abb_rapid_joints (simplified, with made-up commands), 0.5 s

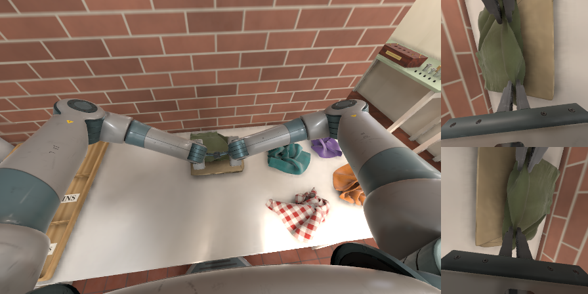R joints 76 29 -114 108 29 -68 12, 637 -120 882, 56 0 -83, 83 0 56, 9. L joints 82 15 -123 102 35 -67 23, 640 41 879, 56 0 -83, -83 0 -56, 8. Torso joints 844. Base. Head -7 51. Camera 133 -9 1564, 63 -7 -78, -11 -99 0
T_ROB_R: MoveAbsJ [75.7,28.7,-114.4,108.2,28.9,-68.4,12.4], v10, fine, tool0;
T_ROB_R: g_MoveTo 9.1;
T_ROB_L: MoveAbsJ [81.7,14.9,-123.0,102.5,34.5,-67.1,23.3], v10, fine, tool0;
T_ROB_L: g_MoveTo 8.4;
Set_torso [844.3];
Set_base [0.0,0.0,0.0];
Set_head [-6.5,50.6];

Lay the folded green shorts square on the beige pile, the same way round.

T_ROB_R: MoveAbsJ [70.9,28.9,-115.7,110.0,22.3,-70.9,16.0], v100, fine, tool0;
T_ROB_R: g_MoveTo 5.3;
T_ROB_L: MoveAbsJ [77.2,14.5,-124.3,104.3,28.6,-70.5,27.5], v100, fine, tool0;
T_ROB_L: g_MoveTo 4.3;
Set_base [0.0,-0.2,0.0];
